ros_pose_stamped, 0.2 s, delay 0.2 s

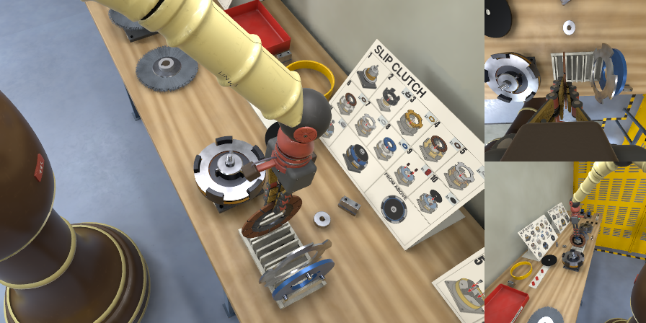R 718 -154 185, -9 -4 -100, 36 -93 0, 4. Base. Camera 609 -535 962, 5 53 -84, 99 -10 0
pose: {position: {x: 0.7184, y: -0.1539, z: 0.1848}, orientation: {x: 0.982, y: 0.184, z: -0.049, w: 0.009}}
gripper: {position: 0.0035}
base: {forward: 0.0000, left: 0.0000, turn_left: 0.000}

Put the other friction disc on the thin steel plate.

pose: {position: {x: 0.7189, y: -0.1547, z: 0.2639}, orientation: {x: 0.982, y: 0.184, z: -0.051, w: 0.009}}
gripper: {position: 0.0000}
base: {forward: -0.0002, left: -0.0001, turn_left: 0.000}
